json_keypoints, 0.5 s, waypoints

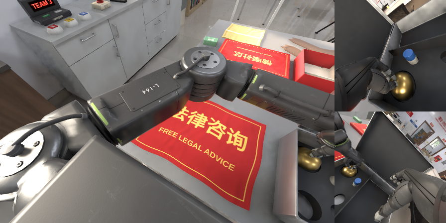R 346 -451 1031, 0 0 -100, 100 0 0, 81, tips 13 -10 103, 18 89 104, 3 89 105, -11 90 102, -24 88 86. L 437 -283 854, 0 0 -100, -67 74 0, 3, tips 15 -30 104, 19 -43 105, 5 -48 106, -9 -36 47, -18 -35 43. Base. Head 30 55. Camera 115 33 1241, 49 29 -82, 50 -87 0
{"right": {"points": [346.6, -450.9, 1151.1, 296.0, -450.9, 1031.2, 396.6, -450.7, 1031.0], "thumb": [12.5, -10.3, 103.3], "index": [17.8, 89.0, 104.3], "middle": [3.3, 89.5, 105.3], "ring": [-10.6, 89.9, 102.2], "little": [-23.7, 87.8, 85.8]}, "left": {"points": [437.4, -283.1, 973.6, 429.5, -274.7, 853.6, 444.8, -291.7, 853.6], "thumb": [15.4, -30.0, 103.9], "index": [19.4, -43.2, 104.5], "middle": [5.4, -47.7, 106.0], "ring": [-8.9, -35.8, 47.3], "little": [-18.5, -35.3, 43.0]}, "base": [0.0, 0.0, 0.000], "head": [0.525, 0.961]}

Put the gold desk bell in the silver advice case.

{"right": {"points": [346.4, -450.5, 1151.4, 295.9, -450.4, 1031.5, 396.5, -450.2, 1031.3]}, "left": {"points": [437.4, -282.8, 972.1, 430.5, -275.6, 852.1, 443.9, -290.4, 852.1], "thumb": [14.6, -39.5, 100.6], "index": [18.7, -39.1, 103.2], "middle": [4.6, -39.4, 102.8], "ring": [-8.6, -35.6, 47.1], "little": [-18.0, -34.5, 43.7]}, "base": [0.0, 0.1, 0.000], "head": [0.523, 0.960]}
